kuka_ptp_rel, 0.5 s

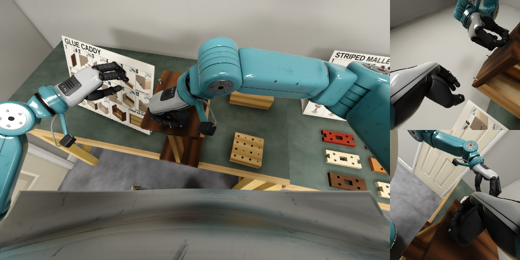R joints 69 19 -78 119 60 -69 20, 317 66 1091, 0 -1 -100, 23 97 -1, 0, tips 18 35 106, 19 51 107, 7 44 67. L joints -8 36 7 127 88 -39 -58, 423 204 1131, 63 -42 -65, -32 62 -72, 21, tips 15 -29 124, 21 -64 126, 4 -65 125. Torso joints 442. Base. Head 0 62. Camera 95 0 1480, 47 0 -88, 0 -100 0

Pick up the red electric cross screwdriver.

R: GRIP(2.0)
R: SET_thumb({thumb_x -0.1, thumb_y 0.2, thumb_z 0.2})
R: SET_index({index_x -1.0, index_y 5.9, index_z 0.1})
R: SET_middle({middle_x 0.0, middle_y 0.0, middle_z 4.3})
L: GRIP(21.2)
